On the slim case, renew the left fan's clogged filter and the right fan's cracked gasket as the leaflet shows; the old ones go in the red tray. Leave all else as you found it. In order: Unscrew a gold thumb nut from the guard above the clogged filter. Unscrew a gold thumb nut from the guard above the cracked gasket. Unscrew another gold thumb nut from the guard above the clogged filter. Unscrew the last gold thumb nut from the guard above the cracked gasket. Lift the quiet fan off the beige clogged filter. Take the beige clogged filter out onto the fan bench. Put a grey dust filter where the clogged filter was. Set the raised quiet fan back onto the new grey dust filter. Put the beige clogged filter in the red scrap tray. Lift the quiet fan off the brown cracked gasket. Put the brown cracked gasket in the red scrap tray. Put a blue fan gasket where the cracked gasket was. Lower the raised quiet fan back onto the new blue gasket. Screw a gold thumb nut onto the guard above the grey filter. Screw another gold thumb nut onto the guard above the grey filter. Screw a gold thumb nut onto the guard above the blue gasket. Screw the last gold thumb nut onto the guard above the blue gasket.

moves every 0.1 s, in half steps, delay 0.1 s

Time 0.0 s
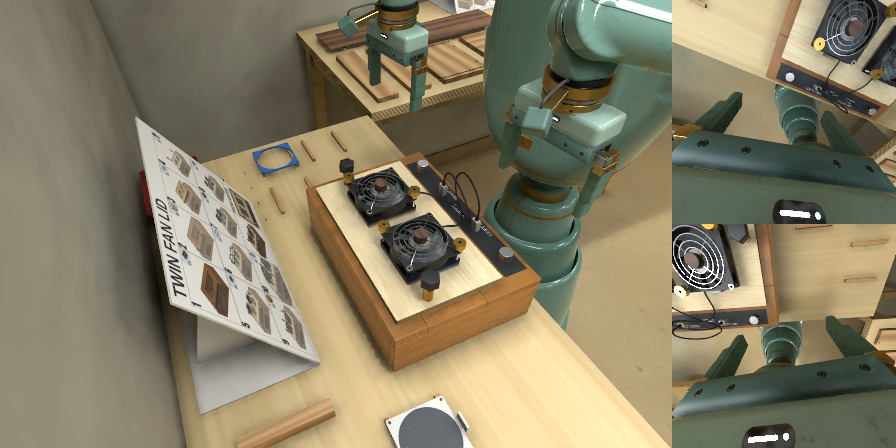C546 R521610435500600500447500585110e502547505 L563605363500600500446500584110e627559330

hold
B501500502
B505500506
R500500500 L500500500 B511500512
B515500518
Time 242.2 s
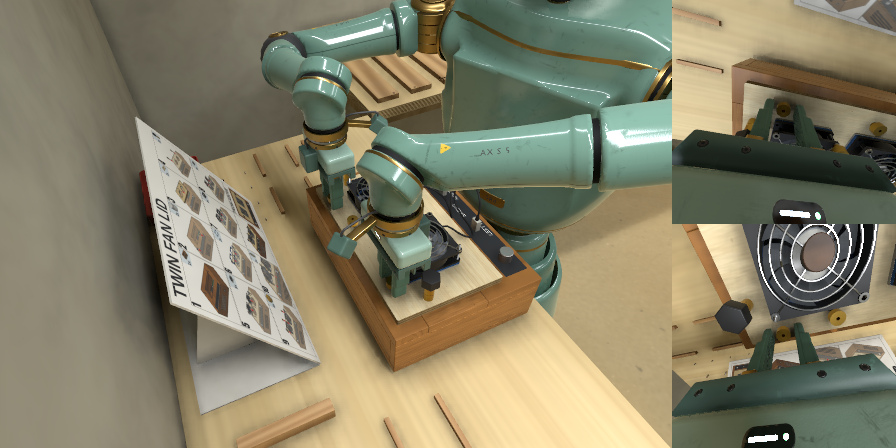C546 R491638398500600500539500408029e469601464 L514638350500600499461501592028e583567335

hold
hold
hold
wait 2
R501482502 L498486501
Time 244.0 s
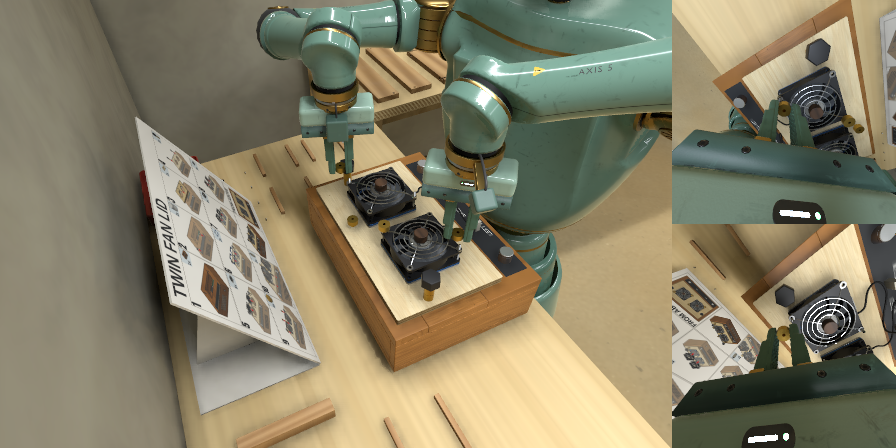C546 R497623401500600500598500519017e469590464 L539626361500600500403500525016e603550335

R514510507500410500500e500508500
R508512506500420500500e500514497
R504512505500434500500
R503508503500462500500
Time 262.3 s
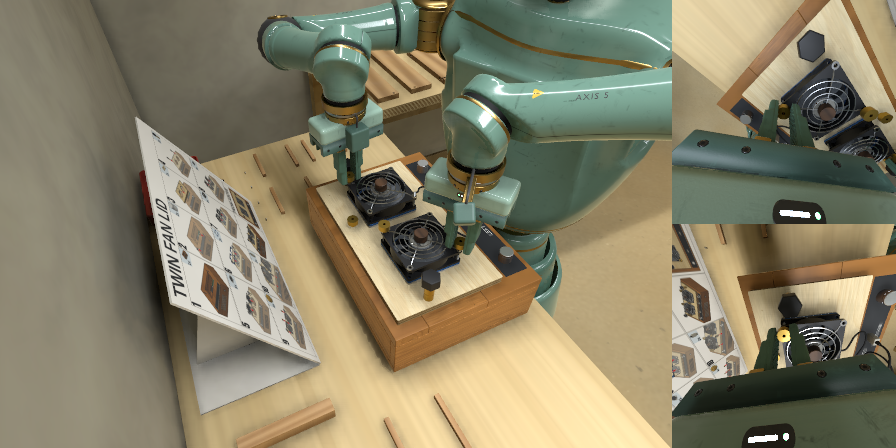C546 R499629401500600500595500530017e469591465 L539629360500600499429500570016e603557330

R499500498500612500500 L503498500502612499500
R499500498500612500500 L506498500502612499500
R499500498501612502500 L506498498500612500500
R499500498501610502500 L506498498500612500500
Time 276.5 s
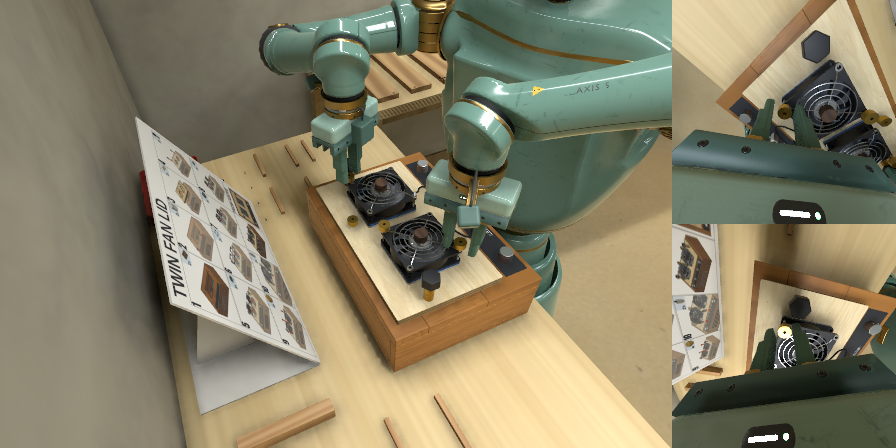C546 R499629401500600500565500576024e469598463 L539630360500600500407500536027e603550335

R500504500500500500500
L501498502500498500500
hold
R500498500500500500476 L500500500500500500472
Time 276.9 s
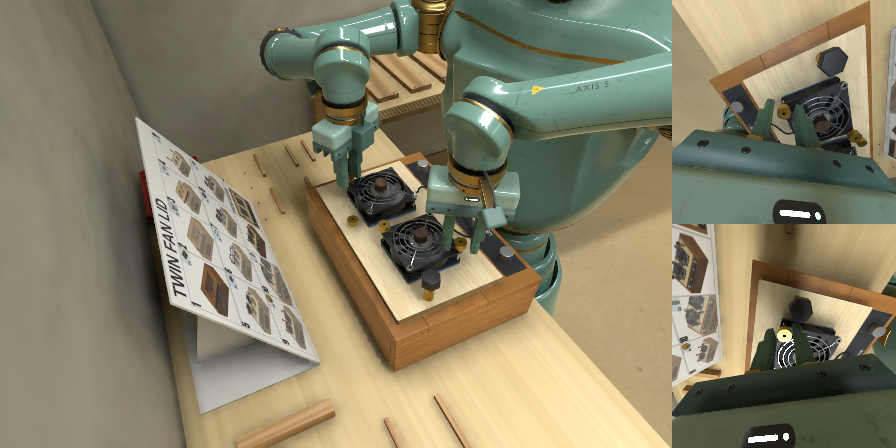C546 R499630401500600500565500576024e469599463 L539629360500600500402500522027e603550335

hold
hold
hold
R500498500498508501500 L501498502500508500500
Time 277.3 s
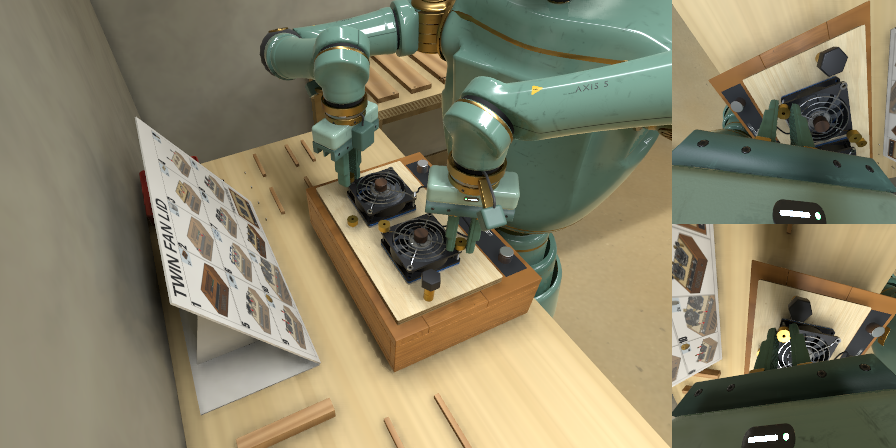C546 R499630401501600500565499576017e469599463 L539630359500600500402500522016e603550335

R500498500498544501500 L501500502500544500500
R500498500500580500500 L503500500500582500500
R499498498500598500500 L503500500500598500500
R500500500501602502500 L504498499500602500500
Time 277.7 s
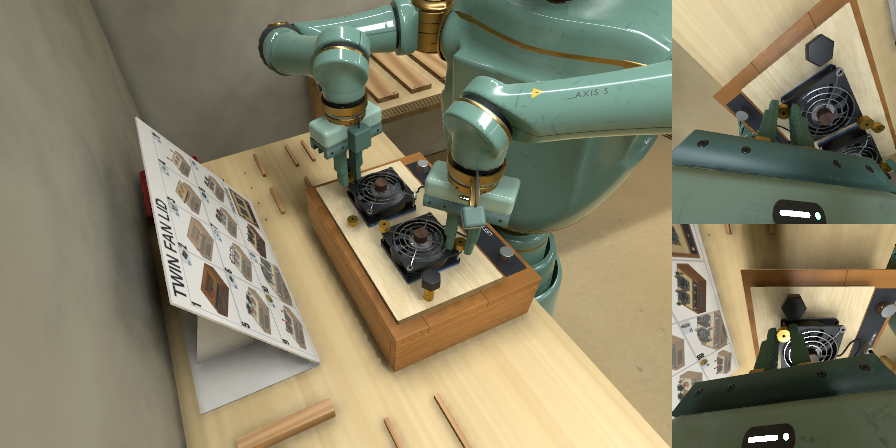C546 R499630401501600500590499544017e469593464 L539630360500600500420500559016e603556330

R500498500501602502500 L504498499500602500500
R500498500501602502500 L504498499500602500500
R498498501501602502500 L504498499500602500500
R498498501501604502500 L506498498500602500500
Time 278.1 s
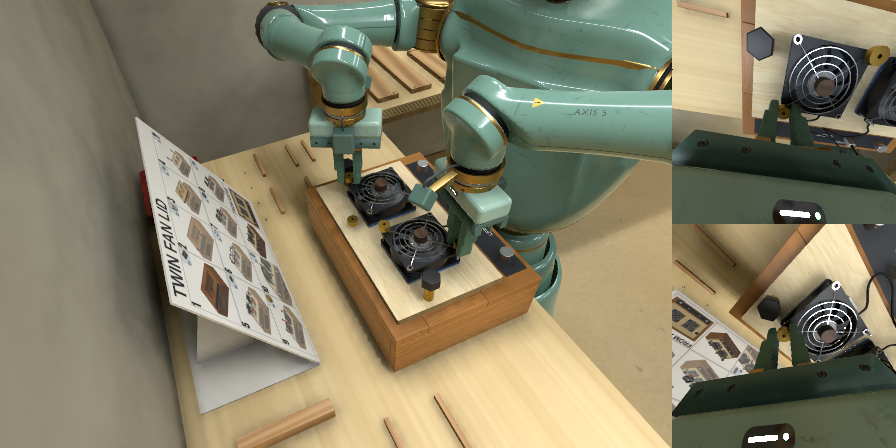C546 R499630401500600499595499468017e469585466 L539630360500600500484500599016e602565326

R498498501501602502500 L506498498499602498500
R498496501501602502500 L506498498499604498500
R500498500500602500500 L506498495499602498500
R499498498500602500500 L505498493499602498500
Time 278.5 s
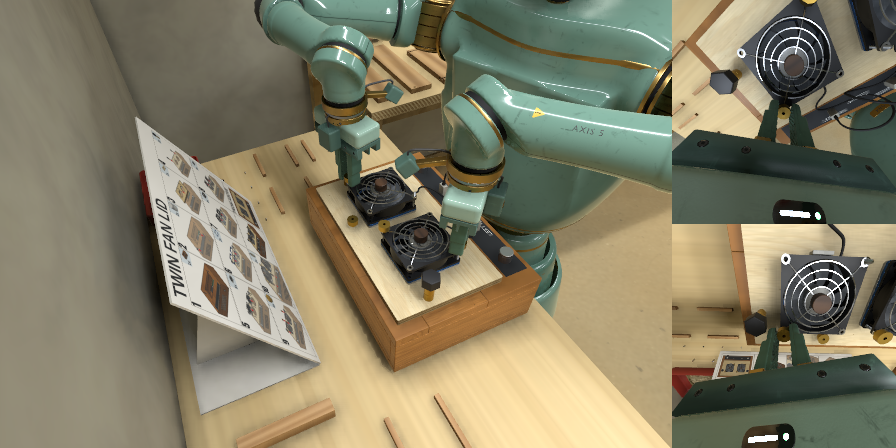C546 R499630401500600499546499411017e471577468 L539630360499600500558500582016e601573323

R500498500501602502500 L505498493499602498500
R500498500503604500500 L505498493497602500500
R500498500502602499500 L503498492498602501500
R500498500501602502500 L503498492498602501500
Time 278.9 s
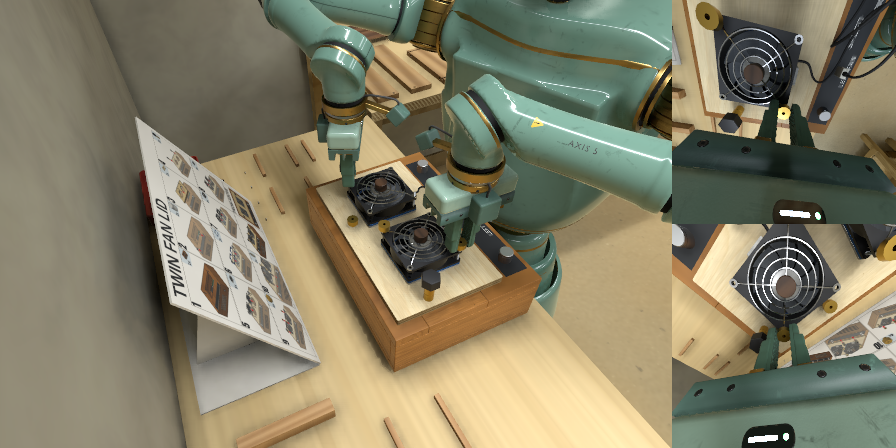C546 R499630401500600500470500405017e473569469 L539630361500600501598500518016e600581321

R499498498501602502500 L501498492498602501500e492544497
R500498500500602500500 L501498492498602501500
R502496499500602500500 L499498490498602501500
R502496499502604499500 L498498491497604503500
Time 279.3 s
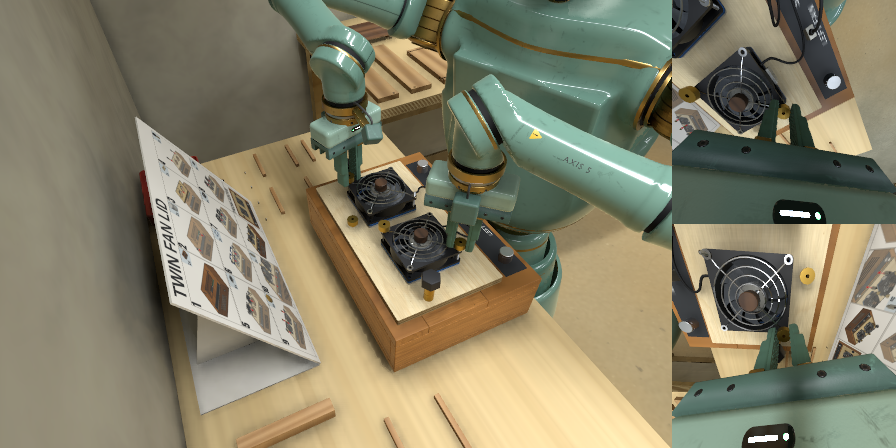C546 R499630401500600499412500452017e476561469 L540630361501600501583500445016e598590321

R502496499502604499500 L498498491497604503500
R500496500501596502500 L496498493498596501500
R500496500500560500500 L496498493500560503500e500512500
hold
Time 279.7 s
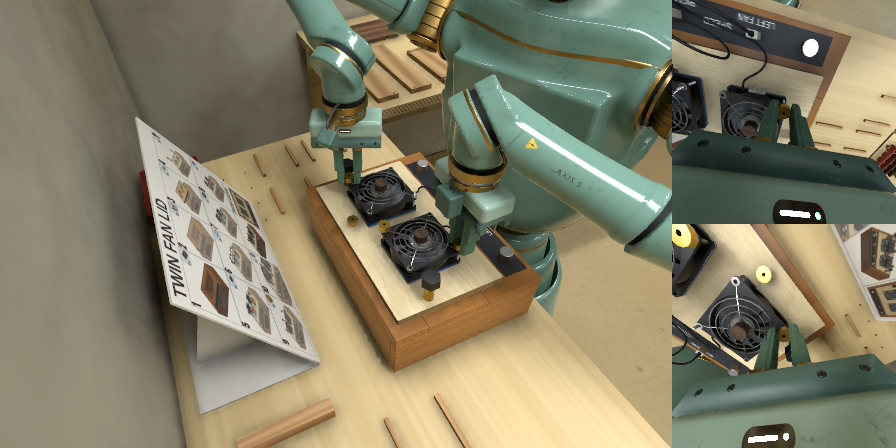C546 R499630401500600500402500521017e480554468 L540630360501600501527501404017e597595321

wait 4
R499494498
hold
hold
R499492498500534500500 L498498494497536503500e500500500
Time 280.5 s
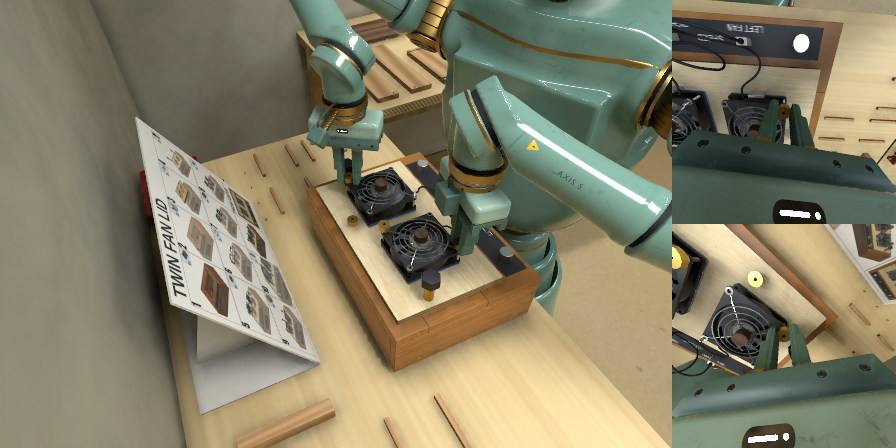C546 R499630401500600500403500525017e480554468 L540630360501600501524501403017e597595321

R499492498500568500500e511484498 L499498496497570503500
R500494497500582500500e507490499 L497498497498582501500e498502501
R500494497500578500500e504496499 L497498497498576501500e504492499
R500494497500550500500 L499498498498550501500
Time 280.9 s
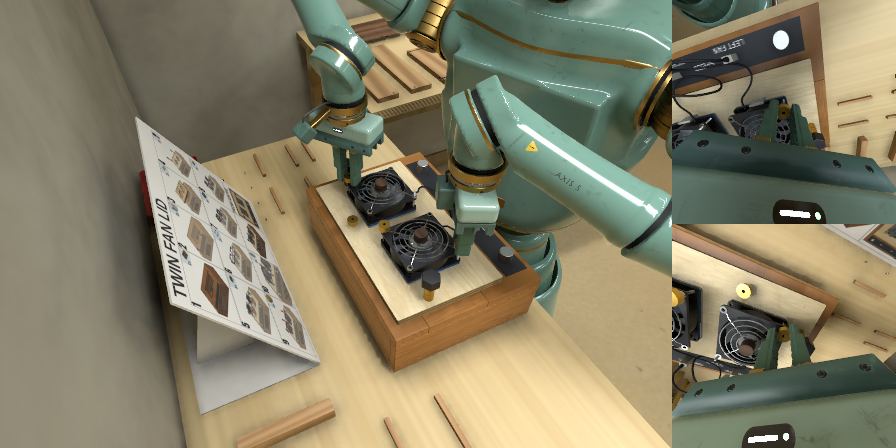C546 R499630401500600500424500565017e482552468 L540630360500600500477500403018e597595321

R502494499500520500500
hold
hold
R502494499500502500514 L503498497500502500515
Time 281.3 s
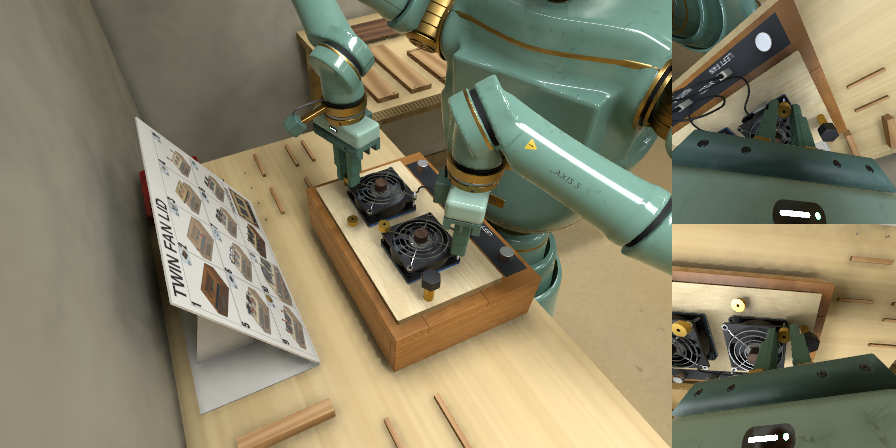C546 R499630401500600500435500576018e482552467 L539630360500600500464500407018e597595321

R502494499500502500506 L503498497500502500511
hold
hold
R500498503 L498496501
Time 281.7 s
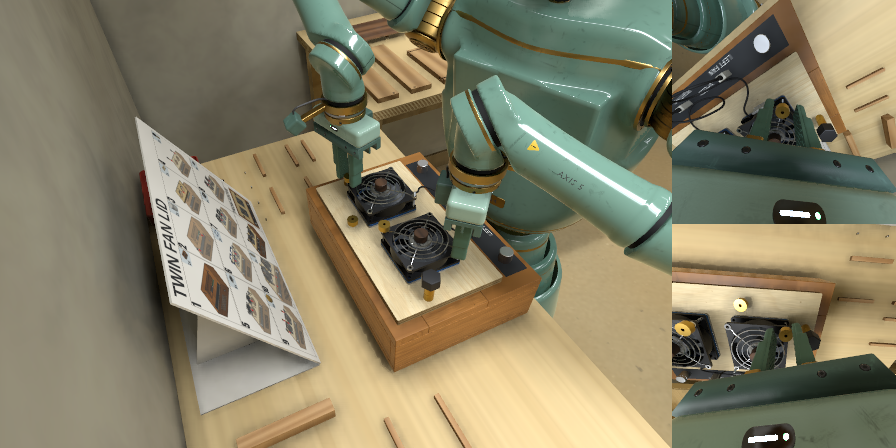C546 R499629400500600500435500576024e482552467 L540629360500600500463500407029e597595321

R501484502 L500484500
R501470502500492500500 L502470496500496500523
R503466500500452500500 L503460473500474500500
R502472496500412500505 L505460448500452500540
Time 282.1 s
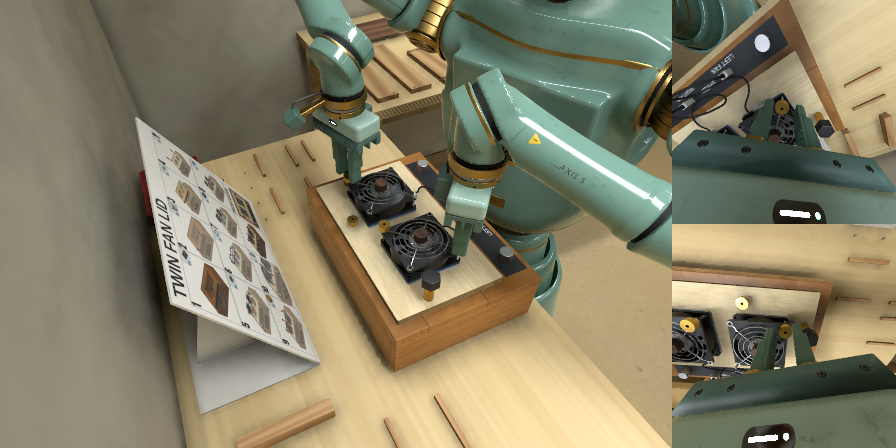C546 R499625401500600500430500571024e482551469 L540625359500600500466500406049e598590321

R499484490500394500500 L509474420500440500526
R501496483500390500500 L514490400500436500526
R500500476500388500500 L514494397498438501500
R499502472498388501503 L512494407498442501510
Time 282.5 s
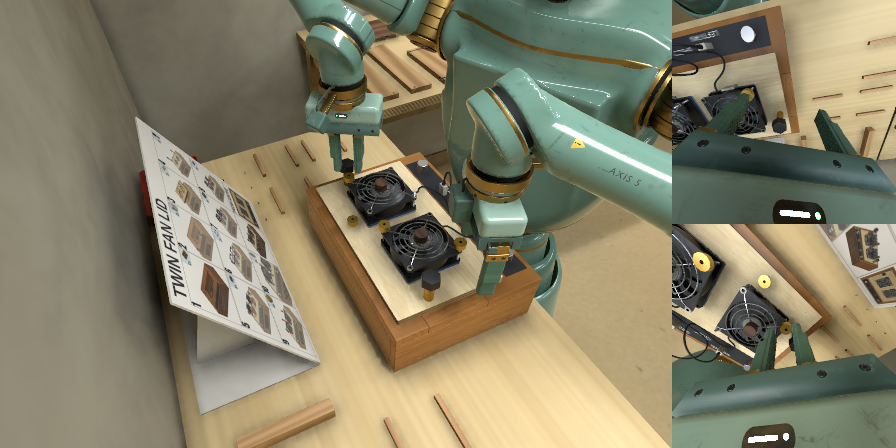C546 R499622398501600500400501499024e477560466 L542621340500600501512501401100e609586318

R500502473498390501500 L509496431500456500500
R503504473500392500500 L506500455499472498500
R502506472500390500500 L504500478497486500500
R501506470498390501500
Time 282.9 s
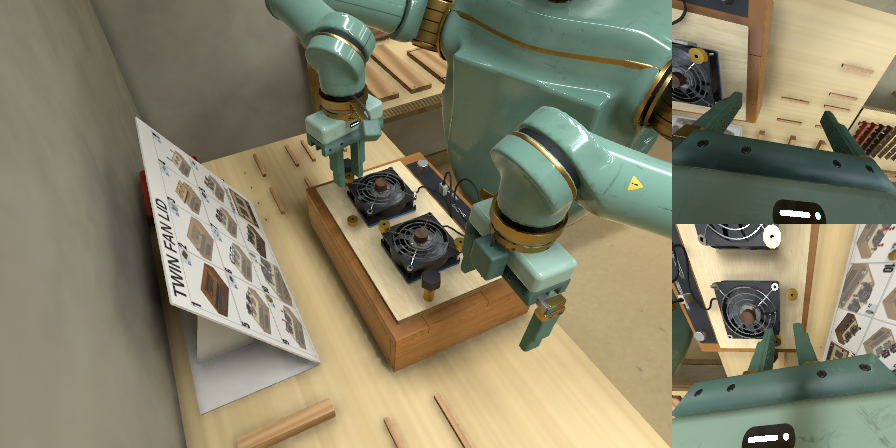C546 R499623391501600500435501424027e475571459 L543620326500600501540500408110e613585317

R501504470498390501500
R502504469498390501505
R502504472498402501500 L498498501500500500500
R500504479500420500497
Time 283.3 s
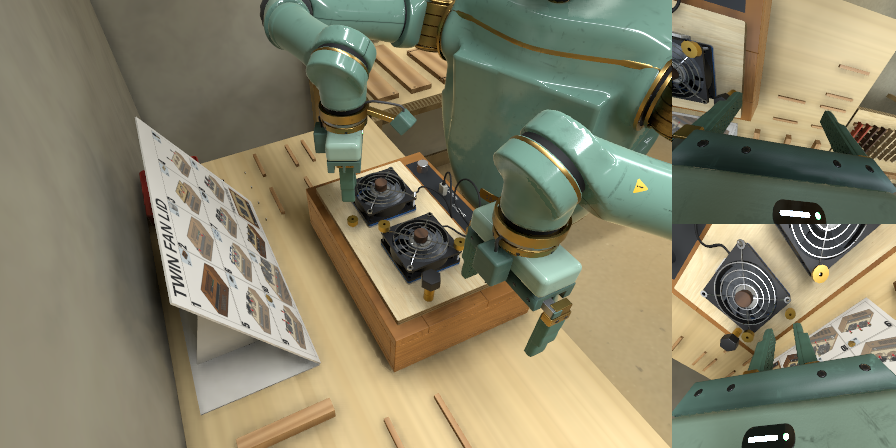C546 R499624384500600500512500401032e475580451 L543620326500600500540500408110e613585317

R499502490500454500500
hold
R501498502498498501500
hold
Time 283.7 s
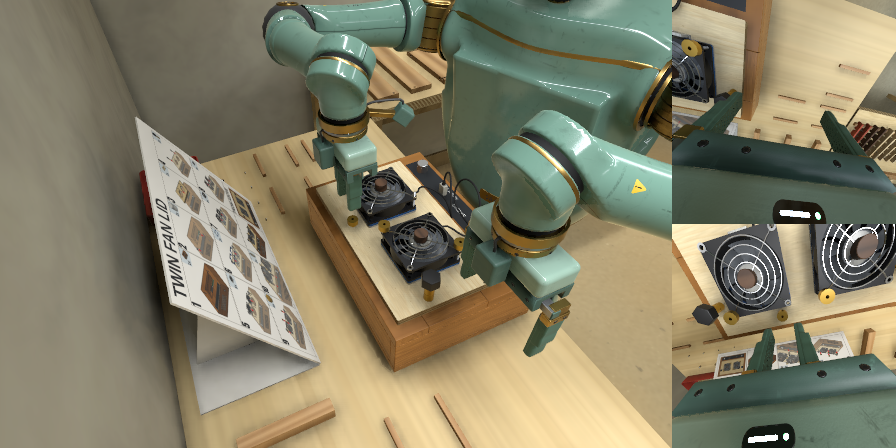C546 R499624382500600500540500408029e475583449 L543620326500600500540500409110e612585317

hold
hold
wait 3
R501502502
L501498502
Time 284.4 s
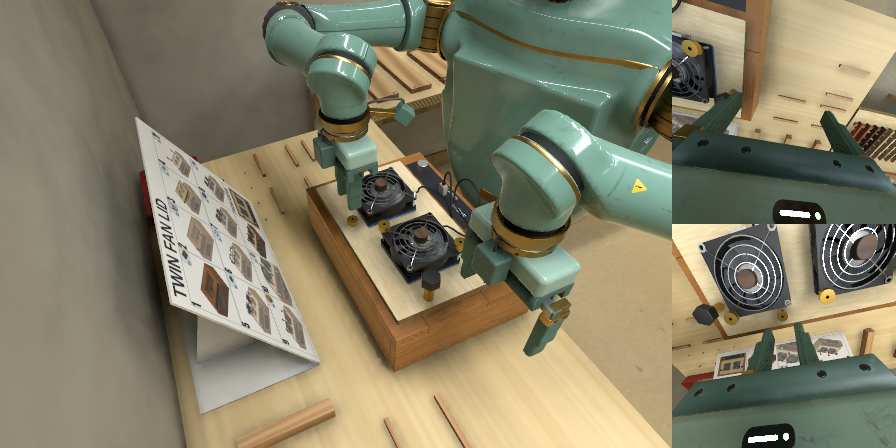C546 R499625382500600500540500408029e475583449 L543620326500600500540500409110e612585317

hold
hold
R505516503
R508536506
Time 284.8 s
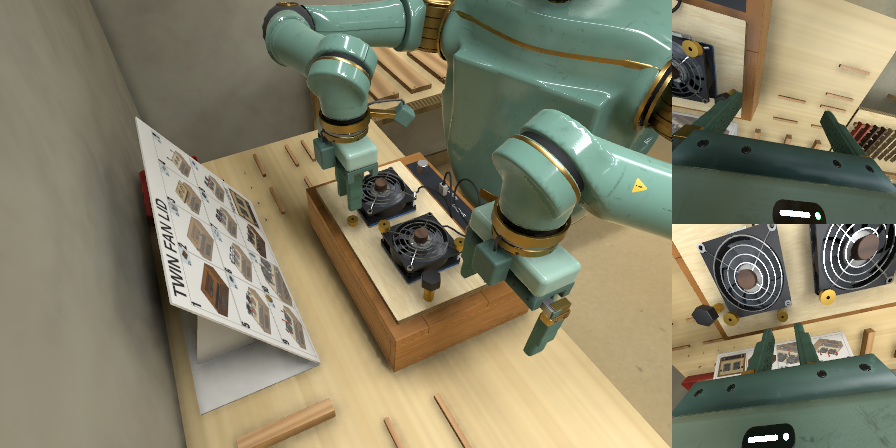C546 R500626383500600500540500408029e475584450 L543620326500600500540500409110e612585317

R507548505
R505550503
R504542502
R503528500
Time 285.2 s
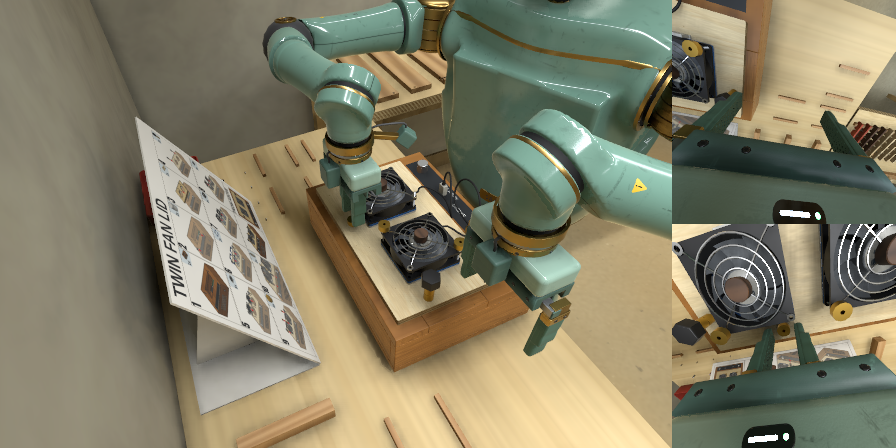C546 R501637383500600500540500408029e474591450 L543620326500600500540500409110e612585317

R500514500
hold
R501498502
R501498502500500500471
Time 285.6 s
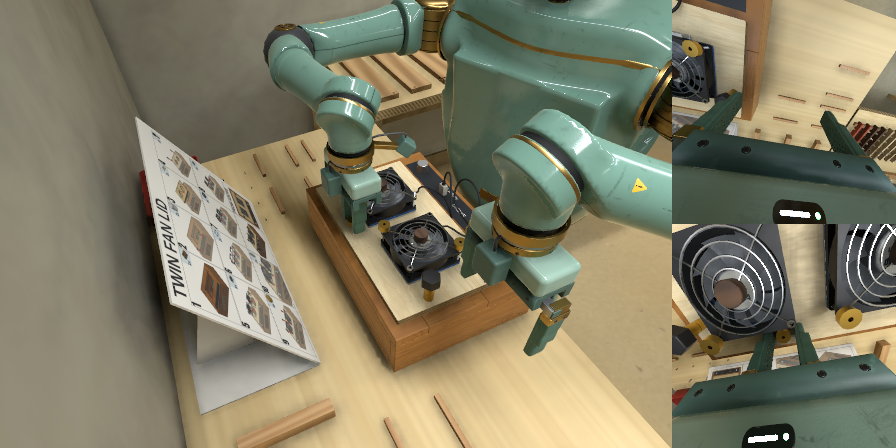C546 R501639383500600500540500408029e474592450 L543620326500600500540500409110e612585317

hold
hold
hold
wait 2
R503482500
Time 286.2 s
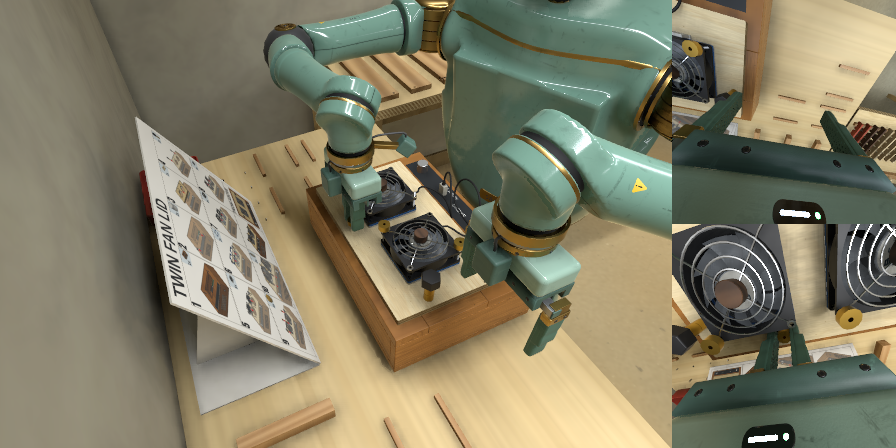C546 R501639383500600500540500408017e474592450 L543620326500600500540500409110e612585317

R503464500
R503450500
R503444500500494500500
R508448501500458500500
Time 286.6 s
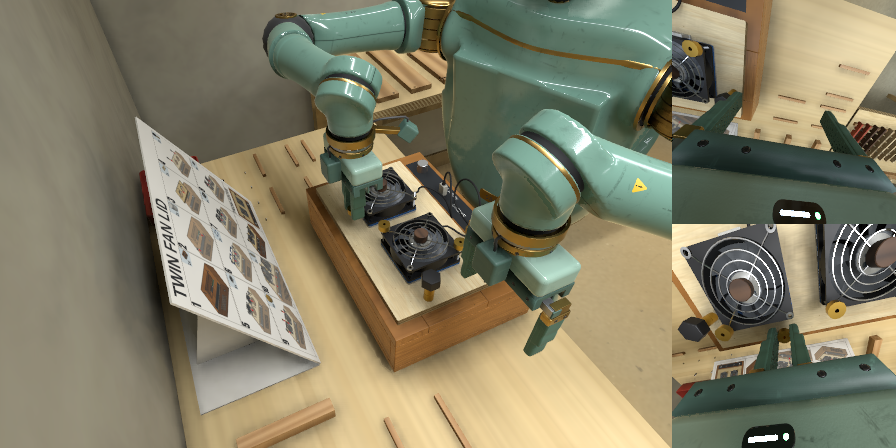C546 R501629383500600500542500409017e475585450 L543620326500600500540500409110e612585317

R518458503500420500500
R535476509500406500500
R547494514500404500500
R553500518500402500500
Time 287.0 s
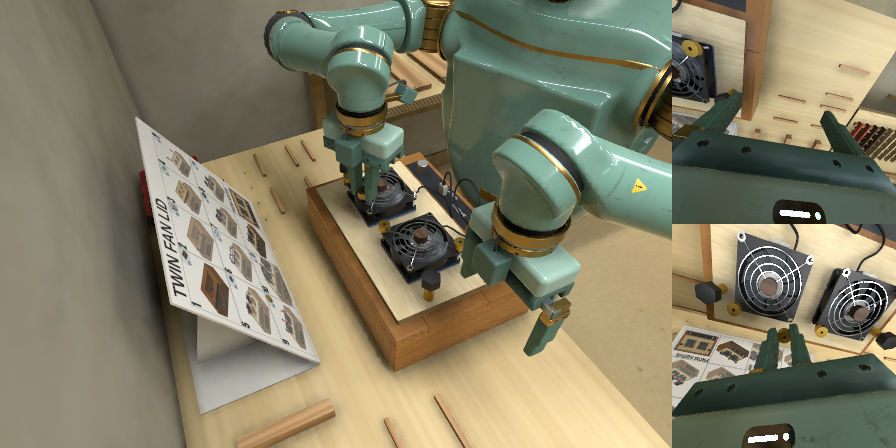C546 R508623385500600499589500454017e476587447 L543620326500600500540500409110e612585317

R553502520500402500500
R551502519500402500500e507508486
R550500517502402499500e506494489
R549498516502404499500e510498484
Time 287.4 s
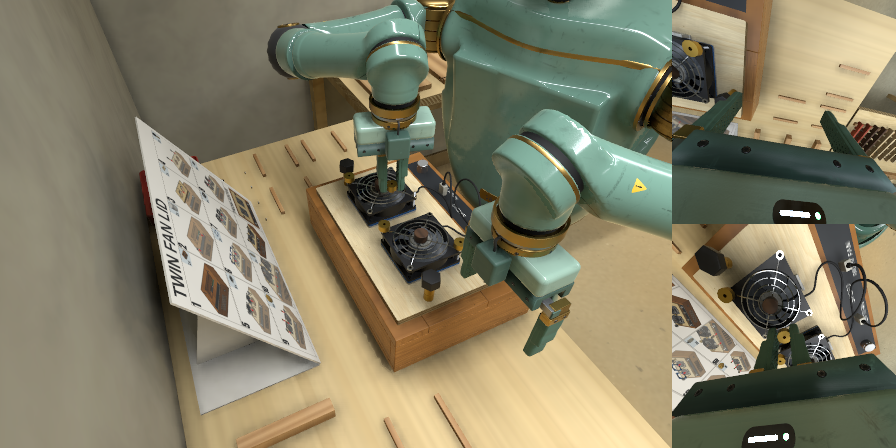C546 R519624389500600500596500528017e477589444 L543620326500600500540500409110e612585317

R544500514500406500500e508502485
R530512510500416500500e505508490
R517520507500434500500e502518496
R505516503500464500500e500516497
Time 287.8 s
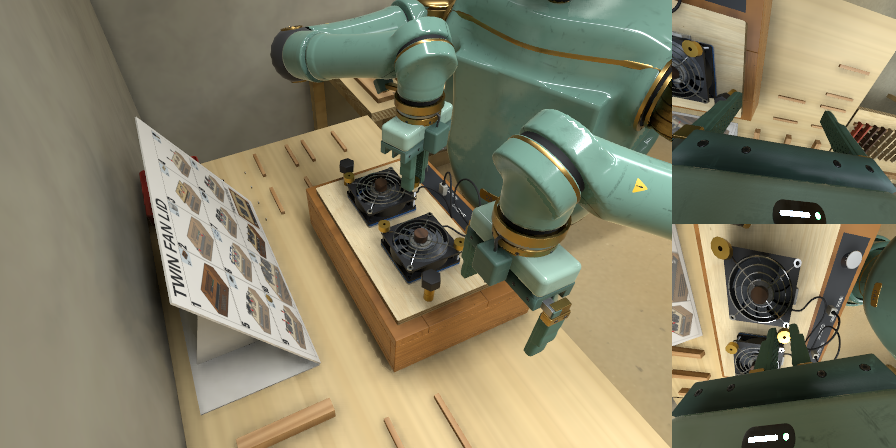C546 R526626391500600500562500579017e478591441 L543620326500600500540500409110e613585317

hold
hold
hold
R501498502500500500500
hold
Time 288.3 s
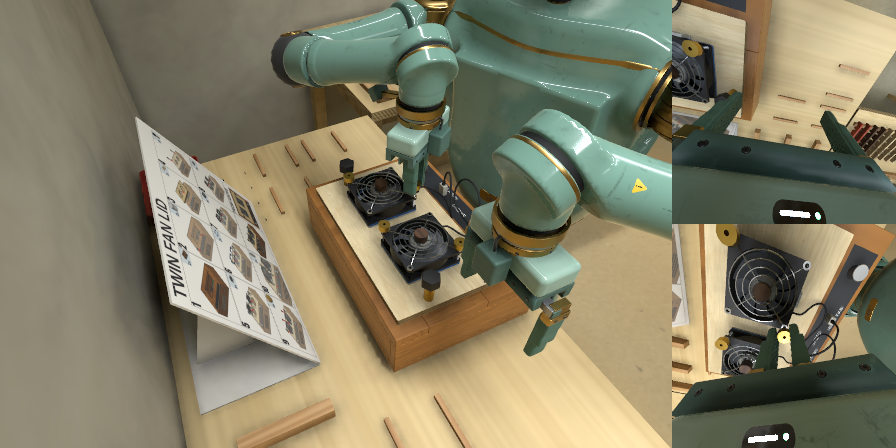C546 R526627391500600500558500582017e478592441 L543620326500600500540500409110e612585317

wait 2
R503500500
R503506500
R503510500
R501510502
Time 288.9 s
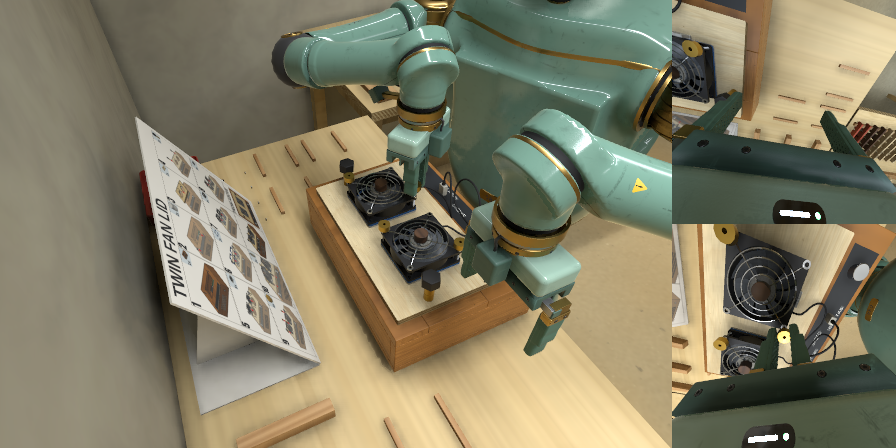C546 R526628391500600500558500582017e479593441 L543620326500600500540500409110e612585317

R501512502
hold
R503504500
hold
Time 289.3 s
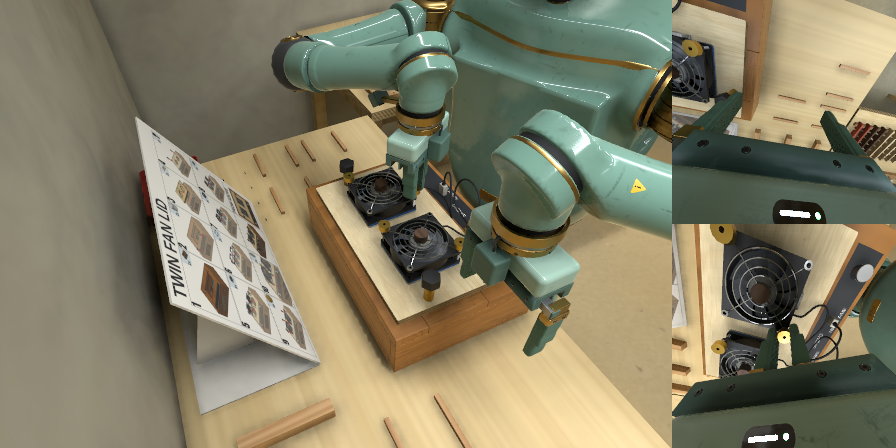C546 R526629391500600500558500582017e478594441 L543620326500600500540500409110e612585317

hold
hold
R504502502500546497500
R506502500499594498500
R506502500500610500500
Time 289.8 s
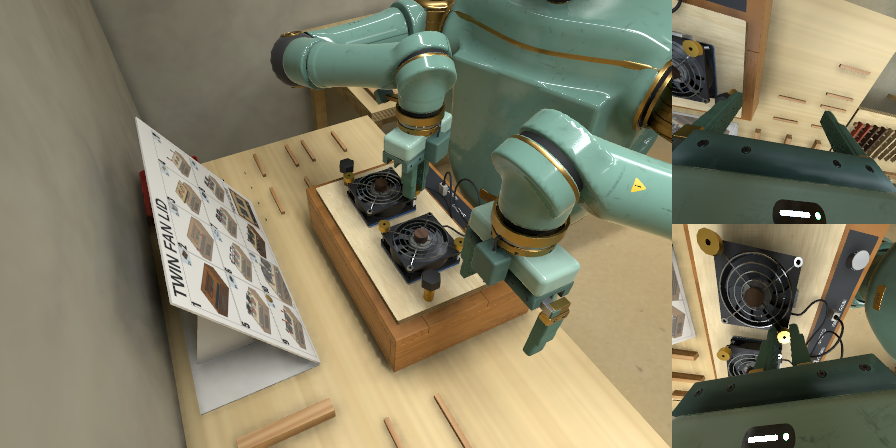C546 R526629391500600499582500557017e478590442 L543620326500600500540500409110e612585317

R506502500502612499500
R506502500502612499500
R506502500500612500500
R506502500500610500500
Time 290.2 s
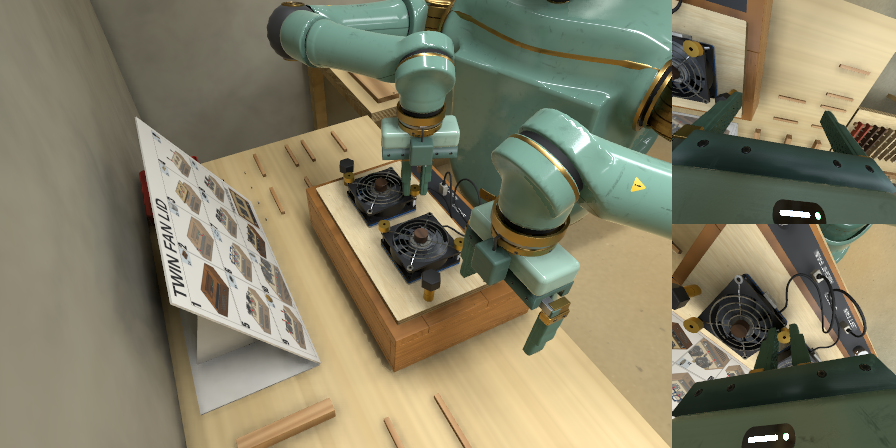C546 R526629391500600499597500477017e479578445 L543620326500600500540500409110e612585317

R506504500502612499500e510460505
R504504499502614499500
R504504499500612500500
R506504498500612500500
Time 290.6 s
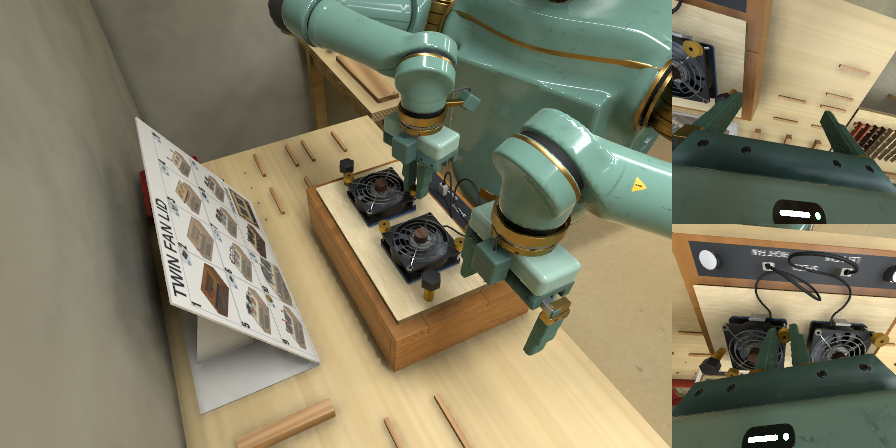C546 R527629391499600500547500412017e481568446 L543620326500600500540500409110e612585317

R506502498502612499500
R506502498502612499500
R506502498500612500500
R503502497500612500500
